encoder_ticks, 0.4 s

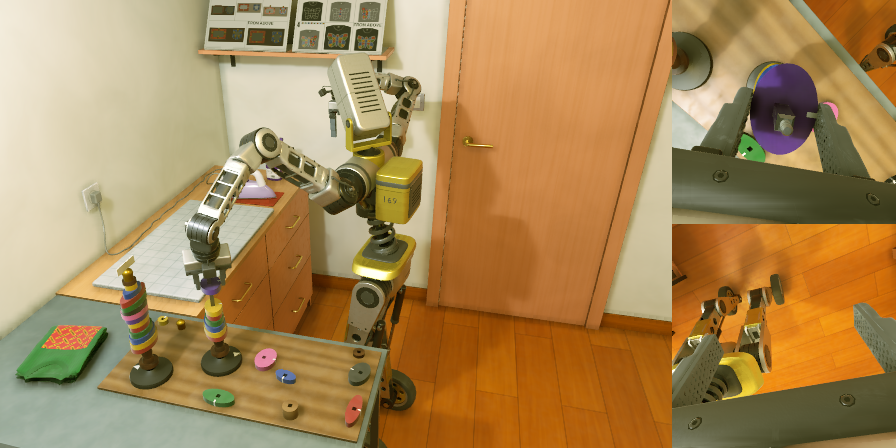R joints 1 118 36 120 -46 103 -136, 272 -298 1256, 0 0 -100, 0 -100 0, 110. L joints 145 33 103 80 44 80 -144, 241 611 1123, 24 -26 -94, -74 -67 0, 52. Torso joints 481. Base. Camera -535 1504 1894, 37 -80 -47, -91 -41 -2
2058,3388,2459,3411,1519,3225,504,110,3697,2419,3221,2964,2550,2962,404,52,481,0,0,2048

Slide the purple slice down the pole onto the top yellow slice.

2059,3387,2459,3411,1519,3225,504,110,3694,2501,3260,2949,2568,2948,377,51,481,0,0,2048
